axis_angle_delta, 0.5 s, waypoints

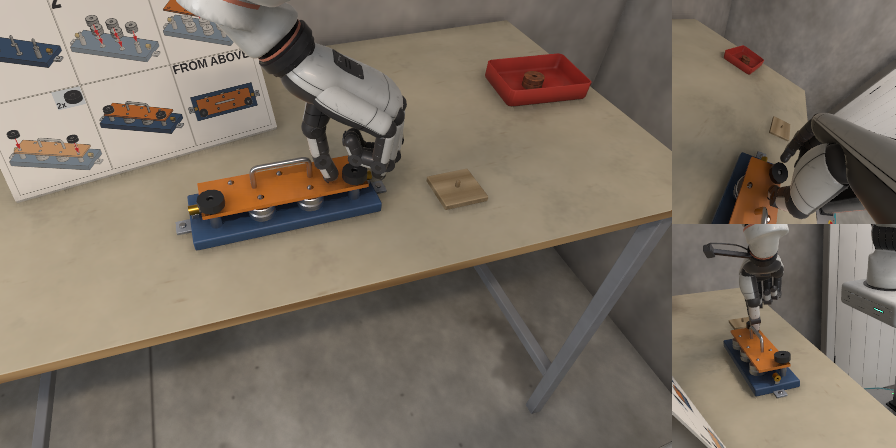R 622 142 72, 0 0 -100, -31 -95 0, 27, tips 21 33 177, 22 100 178, 9 62 105, -14 57 94, -31 55 85. Camera 139 359 507, 65 -25 -72, -36 -93 0

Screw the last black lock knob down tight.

position: 0.2 -0.3 0.1; rotation: -0.01 0.00 1.00 33.3; gripper: 2.7; thumb: 0.0 -0.1 0.0; index: 0.0 0.0 0.0; middle: 0.0 0.0 0.0; ring: 0.0 0.1 -0.1; little: 0.0 0.0 0.0
